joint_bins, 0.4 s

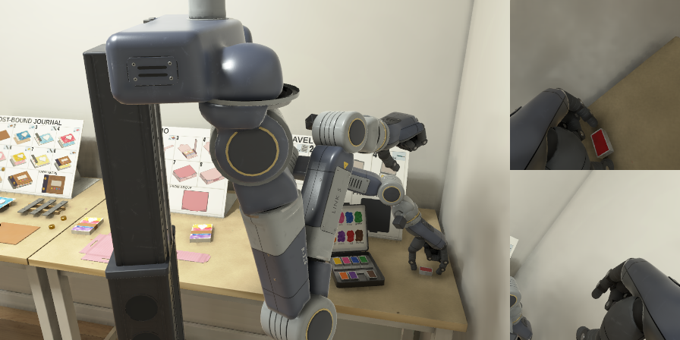R joints 1 16 -39 136 0 -74 10, 406 30 397, 51 34 -79, 66 44 61, 25, tips 15 19 125, 15 75 125, 6 43 74, -10 40 66, -22 39 59. L joints 40 36 -72 61 40 -40 -7, 576 172 17, 0 0 -100, -92 40 0, 29, tips 15 -16 124, 15 -77 125, 6 -44 74, -10 -40 66, -21 -39 59. Torso joints 701. Base. Camera 43 -753 695, 8 92 -37, 100 -9 -2

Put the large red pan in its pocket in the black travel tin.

128 128 128 128 128 128 128 67 128 128 128 128 128 128 128 128 128 128 128 128 128 128 128 127 129 128 127 128 128 128 67 128 124 128 128 132 128 128 128 128 128 128 128 128 128 128 128 128 128 128
